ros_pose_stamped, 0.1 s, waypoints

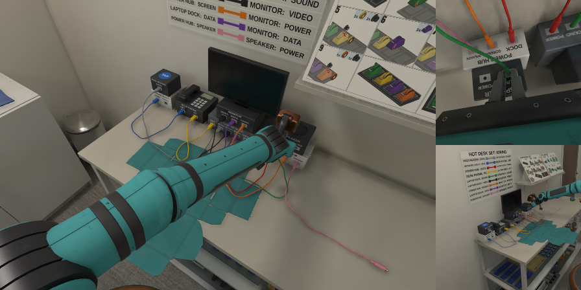R 837 -4 929, 76 12 -65, -15 99 0, 12. Camera 226 -213 1555, 53 43 -73, 65 -76 3
pose: {position: {x: 0.8372, y: -0.0041, z: 0.9295}, orientation: {x: -0.067, y: 0.904, z: 0.033, w: 0.420}}
gripper: {position: 0.0117}

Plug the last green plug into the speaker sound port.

pose: {position: {x: 0.8370, y: -0.0043, z: 0.9294}, orientation: {x: -0.063, y: 0.903, z: 0.030, w: 0.424}}
gripper: {position: 0.0172}
